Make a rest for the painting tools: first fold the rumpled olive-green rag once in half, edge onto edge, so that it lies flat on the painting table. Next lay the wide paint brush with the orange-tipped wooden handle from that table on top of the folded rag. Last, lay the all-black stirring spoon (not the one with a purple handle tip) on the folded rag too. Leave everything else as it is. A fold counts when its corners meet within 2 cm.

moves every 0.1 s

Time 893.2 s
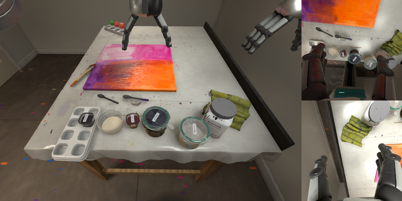C548 R597549355500600500400500501126t500425645i523574647m500574647r477574647e633505282 L496550363500600500600500499126t500576645i523426647m500426647r477426647e426507320

Lt500499500i500501500m500501500r500501500
R497501501500498500500t500506500i500494500m500494500r500494500 L500501501500498500500t500494500i500506500m500506500r500506500
R493503502500495500500t500511500i500489500m500489500r500489500 L500503502500495500500t500488500i500512500m500512500r500512500
R487506503501492501500t500511500i500489500m500489500r500489500 L501506504499492499500t500488500i500511500m500511500r500511500
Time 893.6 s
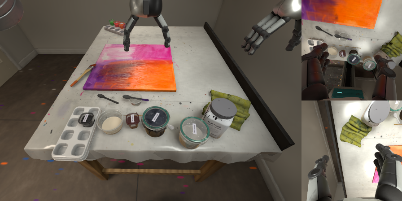C548 R595550356500600500400500496115t500432646i523565647m500565647r477565647e633505283 L496551364500600500600500504115t500568645i523435647m500435647r477435647e426507320

R482509505501488501500t500509499i500490499m500490499r500490499 L501508506499488499500t500490500i500511500m500511500r500511500
R478510506501485501500t500507499i500489499m500489499r500489499 L501509507499485499500t500493500i500511500m500511500r500511500
R476511507501483501500t500506500i500489500m500489500r500489500 L501510507499484499500t500495500i500511500m500511500r500511500
R475511507501483501500t500506500i500488500m500488500r500488500 L501511507499483499500t500494500i500511500m500511500r500511500
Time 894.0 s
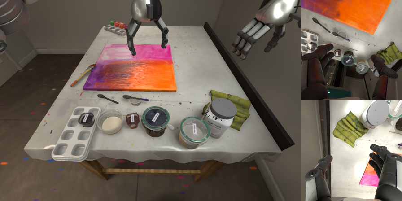C548 R585554358499600501404499473094t500440645i523553647m500553647r477553647e630506287 L496555367502600498596499527094t500559646i523448647m500448647r477448647e427509321

R475511506501483501500t500507500i500487500m500487500r500487500 L501511507499483499500t500493500i500511500m500511500r500511500
R475511506501483501500t500508500i500488500m500488500r500488500 L501511507499483499500t500492499i500511500m500511500r500511500
R475511507502483501500t500509500i500488500m500488500r500488500 L501511507499483500500t500491499i500511500m500511500r500511500
R475511507502483501500t500510499i500488500m500488500r500488500 L501511507499483500500t500491500i500512500m500512500r500512500
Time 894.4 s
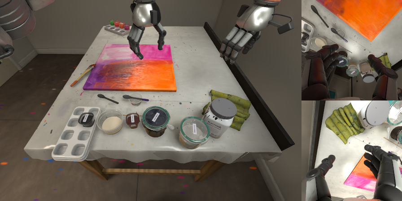C548 R574559361497600503414499449072t500448645i523538647m500538647r477538647e626508293 L497560370503600497586499551072t500551645i523461647m500461647r477461647e428512322

R475512506501483501500t500510500i500488500m500488500r500488500e489501512 L501510507499483499500t500490500i500512500m500512500r500512500
R475511506501483502500t500511500i500488500m500488500r500488500 L501510507499483499500t500490500i500512500m500512500r500512500
R475511507501483502500t500511500i500494500m500494500r500494500 L501511507499483499500t500490500i500511500m500511500r500511500
R476511507501483501500t500511500i500495500m500495500r500495500 L501511507500483499500t500489500i500506500m500506500r500506500
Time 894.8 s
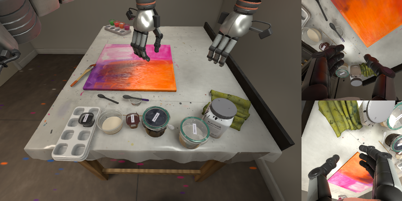C548 R562564364494600503431498428049t500460645i523527647m500527647r477527647e621509299 L498565373506600496569499572049t500541645i523474647m500474647r477474647e429515324

R476511507502484501500t500512500i500496500m500496500r500496500 L501511508500483499500t500488500i500504500m500504500r500504500
R475511507502484501500t500512500 L501510507499483499500t500488500
R475511506501483501500t500502500i500499500m500499500r500499500 L501510507499483499500t500498500i500502500m500502500r500502500
R475512506501483501500t500508498i500495499m500495499r500495499 L501511507499484499500t500492498i500505499m500505499r500505499
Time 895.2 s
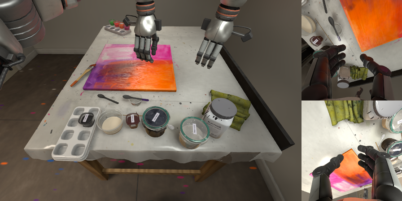C548 R551569367493600503451499413037t500469645i523524647m500524647r477524647e615512305 L498569376508600497548499588036t500531645i523477647m500477647r477477647e430517325

R475512507501483501500t500503500i500499500m500499500r500499500 L501511507499484499500t500496500i500501500m500501500r500501500
R476511507501484502500t500505500 L501510507499484499500t500494500
R478510506501485502500t500504500i500499500m500499500r500499500 L501509507499485499500t500496499i500501499m500501499r500501499
R483508504501488501500t500512497i500495499m500495499r500495499 L501508505500488499500t500498500i500499500m500499500r500499500
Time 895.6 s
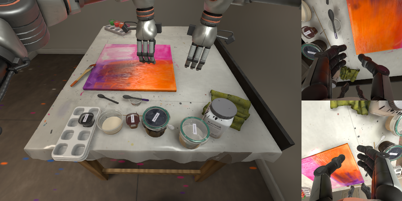C548 R541574370490600502473499404029t500474645i523522646m500522646r477522646e608515311 L498574379510599497527500596029t500525645i523479646m500479646r477479646e430520325

R488505503501492500500t500503499i500499500m500499500r500499500 L501505503500491500500t500499500
R493502502501495500500t500499500i500502500m500502500r500502500 L501502501500495500500
L501501500
Rt500497501
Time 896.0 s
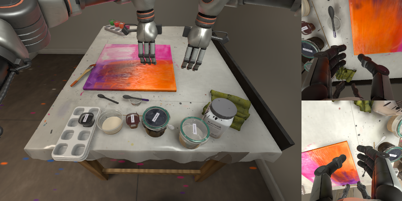C548 R539575371490600502480500402028t500476644i523522646m500522646r477522646e606516313 L499575380510599498520500598029t500525645i523478647m500478647r477478647e431520326

hold
hold
B500496498
B500486494
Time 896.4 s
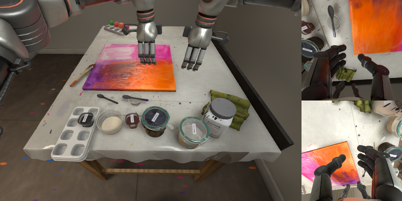C548 R539575371491600502480500402029t500475645i523523646m500523646r477523646e606516313 L499575380510599498520500598029t500525645i523478647m500478647r477478647e431520326

B500472489
B500459483
B501448478
B502442476
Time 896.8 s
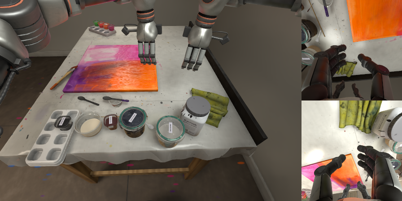C548 R539575371490600502479500402029t500475645i523523646m500523646r477523646e602516314 L499575380510599498521500598029t500525645i523478647m500478647r477478647e426521325

R501501500 B503440475
B504441475
B505445477
B505453481
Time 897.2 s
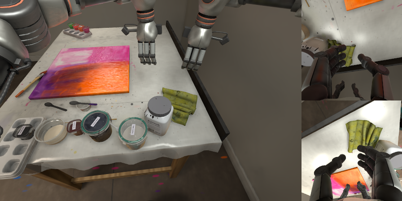C548 R538575370490599502480500402029t500475645i523523646m500523646r477523646e602516314 L499575380510600498521500598029t500525645i523478647m500478647r477478647e427520325

B504464485
B504477490
B502491495
hold
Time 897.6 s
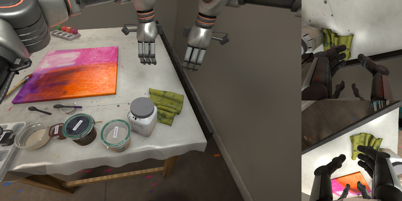C549 R538575370490599502480500402029t500475645i523523646m500523646r477523646e605516313 L498575380510600498521500598029t500525645i523478647m500478647r477478647e430520325

hold
hold
L502500500
hold
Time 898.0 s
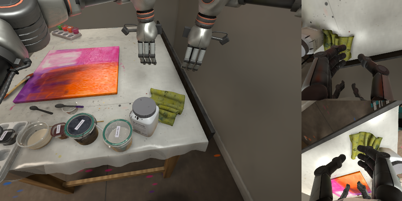C548 R539575370490599502480500402029t500475645i523523646m500523646r477523646e605516313 L499575380510599498521500598029t500525645i523478647m500478647r477478647e430520326

hold
hold
hold
hold
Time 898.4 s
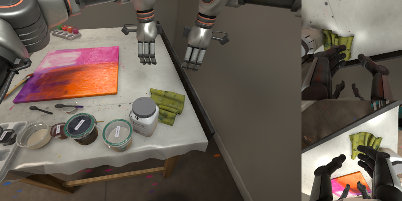C548 R539575370490599502480500402029t500475645i523523646m500523646r477523646e606516313 L499575380510599498521500598029t500525645i523478647m500478647r477478647e431520326

R500507500 L502507500
R498515500 L503515500
R496525500 L504525501
R494533500 L505533502
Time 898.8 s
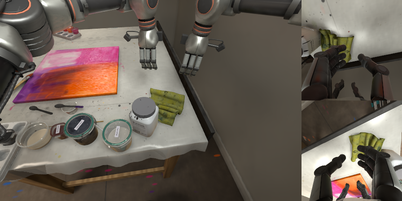C548 R537583370490600502479500402029t500475645i523523646m500523646r477523646e606519314 L500583380510599498521500598029t500525645i523478647m500478647r477478647e431523327

R494539500 L506539501
R494541500 L506541501
R494539499 L506539501
R495534499 L505534500
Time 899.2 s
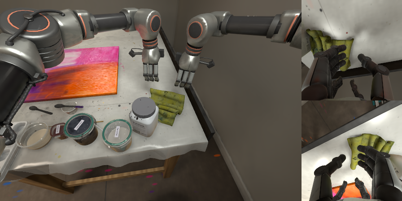C549 R535600370490600502479500402029t500475645i523523646m500523646r477523646e604527317 L503600380510599498521500598029t500525645i523478647m500478647r477478647e433532329

R496524499 L504525500
R497515499 L502516500
R499507499 L501507500
hold
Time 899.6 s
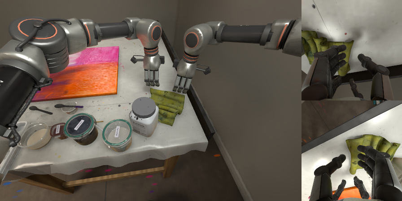C548 R534606370490600502480500402029t500475645i523523646m500523646r477523646e604531319 L504606380510599498521500598029t500525645i523478647m500478647r477478647e434537330

hold
R499508501 L501508500
R499516501500501501500e498505502 L502516501
R500519501 L502519501
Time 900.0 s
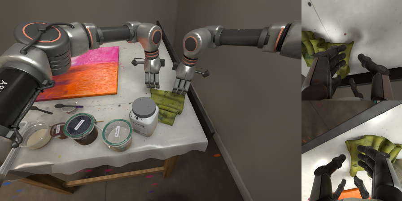C548 R534611370490599502479500402029t500475645i523523646m500523646r477523646e603532319 L504611380510599498521500598029t500525645i523478647m500478647r477478647e434539330

R501518501 L501518501
R500516500 L501517500
R500515500 L500515500
R500514500 L500513500
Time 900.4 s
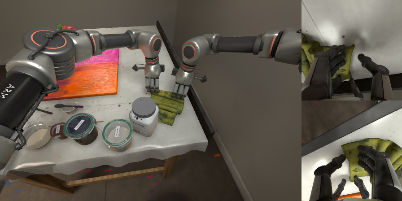C548 R534618370489599502479500402029t500475645i523523646m500523646r477523646e603536320 L504618381510599498521500598029t500525645i523478647m500478647r477478647e435543330

R500512501 L500511500
R500507500 L500507500
hold
hold
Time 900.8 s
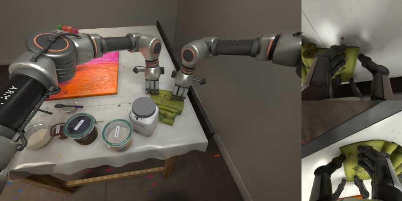C548 R534620370489599502479500402029t500475645i523522646m500523646r477523646e602537321 L504620380510599498521500598029t500525645i523478647m500478647r477478647e436545330

Li500499500
hold
R500501501i500501501 L500501500
R500502500 L500502500
L500503500
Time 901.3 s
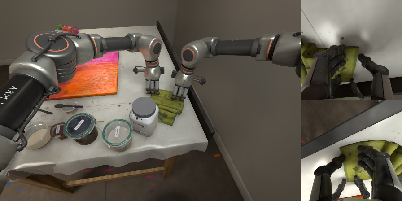C548 R534620370489599502479500402029t500475645i523523646m500523646r477523646e602537321 L504620380510599498521500598029t500525645i523477646m500478647r477478647e436545330

R500502500 L500504500
L500504500
L500505500m500499500
R500502501i500502501
R500503501
Ri500503501
Rt500502500i500498500m500498500r500498500 Lt500497500i500500501m500502500r500503500
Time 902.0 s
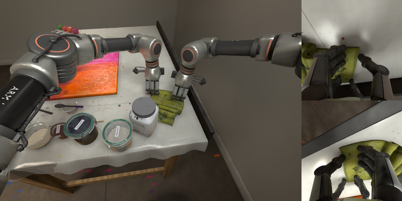C548 R534621371490599502479500402029t500475645i523522646m500523646r477523646e602538321 L505621381510599498520500598029t500525645i523478646m500478646r477478647e436546331

Rt500504500i500496500m500496500r500496500 Lt500495500i500503501m500504500r500505500
Lr500505500
Rt500504500i500496500m500496500r500496500 Lt500495500i500503501m500504500r500505500
Rt500504500i500496500m500496500r500496500 L501505502t500495500i500503501m500504500r500505500
